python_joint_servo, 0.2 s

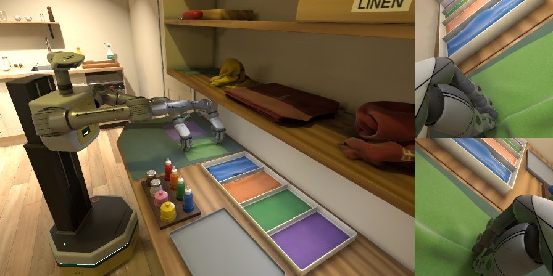R joints 100 14 -93 62 -103 97 -55, 654 53 26, 0 0 -100, 54 -84 0, 0, tips 18 44 133, 25 59 135, 6 58 134, -11 47 60. L joints 68 29 -37 57 75 -71 -28, 832 148 27, 0 0 -100, -55 84 0, 0, tips 18 -47 134, 26 -56 136, 6 -53 135, -11 -45 65. Torso joints 580. Base. Camera 796 -1111 699, -2 89 -46, 100 3 2
right.servo_j([1.746, 0.238, -1.629, 1.087, -1.800, 1.685, -0.967])
right.gripper.move(0.000)
right.move_thumb(0.018, 0.044, 0.133)
right.move_index(0.025, 0.059, 0.135)
right.move_middle(0.006, 0.058, 0.134)
right.move_ring(-0.011, 0.047, 0.060)
left.servo_j([1.188, 0.511, -0.648, 0.992, 1.315, -1.245, -0.489])
left.gripper.move(0.000)
left.move_thumb(0.018, -0.047, 0.134)
left.move_index(0.026, -0.056, 0.136)
left.move_middle(0.006, -0.053, 0.135)
left.move_ring(-0.011, -0.045, 0.065)
torso.move(0.580)
base.move(0.000, 0.000, 0.000)

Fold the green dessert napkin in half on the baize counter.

right.move_thumb(0.019, 0.058, 0.128)
right.move_index(0.024, 0.053, 0.132)
right.move_middle(0.006, 0.053, 0.132)
right.move_ring(-0.011, 0.046, 0.060)
left.servo_j([1.188, 0.514, -0.646, 0.995, 1.316, -1.248, -0.487])
left.move_thumb(0.016, -0.039, 0.134)
left.move_index(0.026, -0.064, 0.137)
left.move_middle(0.007, -0.064, 0.136)
left.move_ring(-0.011, -0.044, 0.068)
